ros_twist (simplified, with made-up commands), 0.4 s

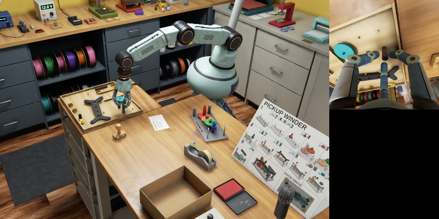R -389 -626 862, -4 -8 -100, 22 -97 7, 27, tips 0 -21 146, 18 11 146, -18 11 146. Base. Camera 481 -1831 1824, -38 74 -56, 89 46 1

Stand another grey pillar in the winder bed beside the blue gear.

twist: {linear: {x: 0.000, y: 0.000, z: -0.028}, angular: {x: 0.00, y: 0.00, z: 0.00}}
gripper: {position: 0.027}
thumb: {thumb_x: 0.000, thumb_y: 0.000, thumb_z: 0.000}
index: {index_x: 0.000, index_y: 0.000, index_z: 0.000}
middle: {middle_x: 0.000, middle_y: 0.000, middle_z: 0.000}
cmd_vel: {linear: {x: 0.000, y: 0.000}, angular: {z: 0.000}}
